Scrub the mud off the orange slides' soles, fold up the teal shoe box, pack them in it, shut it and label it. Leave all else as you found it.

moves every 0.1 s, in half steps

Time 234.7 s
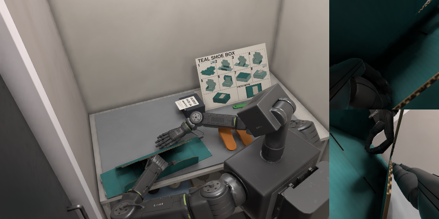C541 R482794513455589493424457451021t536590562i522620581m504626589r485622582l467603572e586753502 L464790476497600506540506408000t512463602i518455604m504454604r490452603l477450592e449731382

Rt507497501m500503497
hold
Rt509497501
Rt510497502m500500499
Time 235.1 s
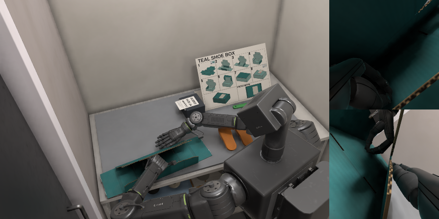C541 R482794513455589493424457451022t536590562i522620581m504628587r485622582l467603572e586753502 L464790476497600506540506408000t512463602i518455604m504454604r490452603l477450592e449731382

Rm500500499
Rt509497502m500500499
Rt509496501m500503496
Rt511495501m500503496
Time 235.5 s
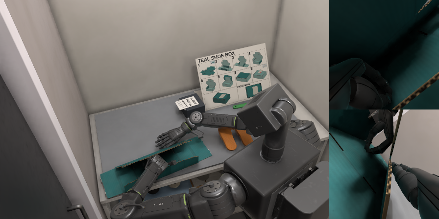C541 R482794513455589493424457451020t537590562i522620581m504626590r485622582l467603572e586753502 L464790476497600506540506408000t512463602i518455604m504454604r490452603l477450592e449731382

hold
hold
Rt510497502
hold
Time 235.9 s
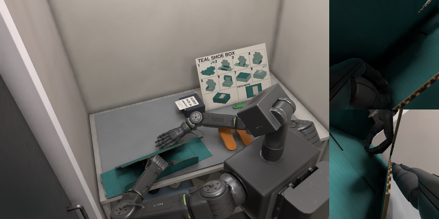C541 R482794513455589493424457451021t537590562i522620581m504626589r485622582l467603572e586753502 L464790476497600506540506408000t512463602i518455604m504454604r490452603l477450592e449731382

hold
Rt508497501
Rt512495501
Rt513495501
Rt514494501
Rt514494501
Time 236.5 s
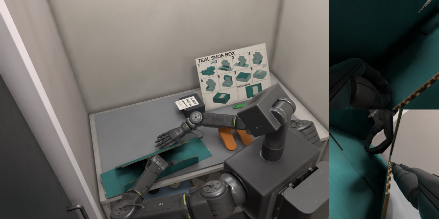C541 R482794513455589493424457452021t538590562i522620581m504626589r485622582l467603572e586753502 L464790476497600506540506408000t512463602i518455604m504454604r490452603l477450592e449731382

hold
Rt514495501m500499500
Rt515495501m500503496
hold
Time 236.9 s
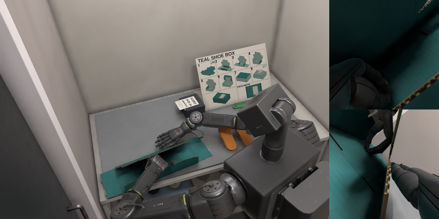C541 R482794513455589493424457452021t538589562i522620581m504625591r485622582l467603572e586753502 L464790476497600506540506408000t512463602i518455604m504454604r490452603l477450592e449731382

Rt514495501
Rt512496501m500503496
Rm500499500
Rt511496501m500502497
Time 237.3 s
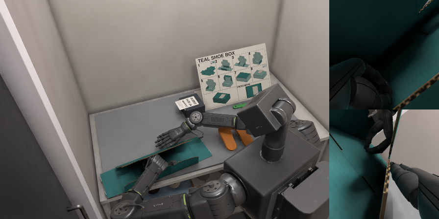C541 R482794513455589493424457452021t539589562i522620581m504625591r485622582l467603572e586753502 L464790476497600506540506408000t512463602i518455604m504454604r490452603l477450592e449731382

Rm500503496
Rt510497501
hold
Rt509497501m500503496
Rt508497501
Rt507497501
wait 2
Rt508498502
hold
